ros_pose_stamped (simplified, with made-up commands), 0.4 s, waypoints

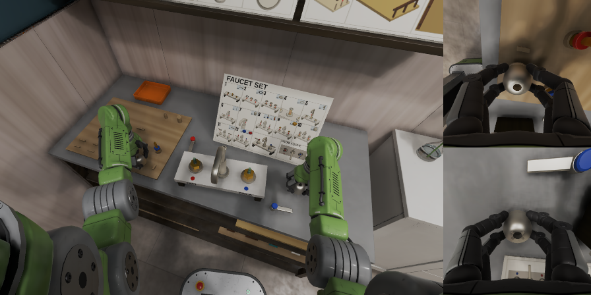R 484 -251 833, -1 0 -100, 8 100 0, 27, tips 19 -21 146, 18 22 146, -18 23 146, -18 -22 146. L 533 395 846, -1 0 -100, 100 -8 -1, 27, tips 19 21 146, 18 -21 146, -18 -22 146, -18 23 146. Base. Head 6 55. Camera 107 9 1601, 57 6 -82, 10 -99 0
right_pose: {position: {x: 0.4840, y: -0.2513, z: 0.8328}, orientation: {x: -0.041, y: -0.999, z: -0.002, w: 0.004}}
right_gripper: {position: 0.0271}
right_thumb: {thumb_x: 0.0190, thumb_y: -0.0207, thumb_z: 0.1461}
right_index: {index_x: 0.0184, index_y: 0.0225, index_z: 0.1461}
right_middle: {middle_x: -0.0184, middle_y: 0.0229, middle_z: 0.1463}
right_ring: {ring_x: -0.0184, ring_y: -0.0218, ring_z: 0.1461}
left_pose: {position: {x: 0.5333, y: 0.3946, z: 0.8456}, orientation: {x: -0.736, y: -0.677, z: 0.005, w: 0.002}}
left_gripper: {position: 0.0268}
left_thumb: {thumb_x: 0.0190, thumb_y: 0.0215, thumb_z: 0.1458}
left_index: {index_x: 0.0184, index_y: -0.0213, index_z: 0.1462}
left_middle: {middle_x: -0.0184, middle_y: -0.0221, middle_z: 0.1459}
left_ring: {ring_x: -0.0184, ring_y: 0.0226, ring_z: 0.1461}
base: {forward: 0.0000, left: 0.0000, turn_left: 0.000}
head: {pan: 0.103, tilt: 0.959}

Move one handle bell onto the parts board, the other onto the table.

right_pose: {position: {x: 0.4841, y: -0.2504, z: 0.8172}, orientation: {x: -0.044, y: -0.999, z: 0.000, w: 0.000}}
right_gripper: {position: 0.0124}
right_thumb: {thumb_x: 0.0184, thumb_y: -0.0045, thumb_z: 0.1398}
right_index: {index_x: 0.0184, index_y: -0.0011, index_z: 0.1368}
right_middle: {middle_x: -0.0184, middle_y: -0.0015, middle_z: 0.1369}
right_ring: {ring_x: -0.0184, ring_y: 0.0016, ring_z: 0.1368}
left_pose: {position: {x: 0.5331, y: 0.3933, z: 0.8275}, orientation: {x: -0.739, y: -0.674, z: -0.002, w: 0.001}}
left_gripper: {position: 0.0121}
left_thumb: {thumb_x: 0.0184, thumb_y: 0.0060, thumb_z: 0.1397}
left_index: {index_x: 0.0184, index_y: 0.0020, index_z: 0.1362}
left_middle: {middle_x: -0.0184, middle_y: 0.0012, middle_z: 0.1367}
left_ring: {ring_x: -0.0184, ring_y: -0.0009, ring_z: 0.1368}
base: {forward: 0.0002, left: -0.0008, turn_left: 0.000}
head: {pan: 0.102, tilt: 0.959}
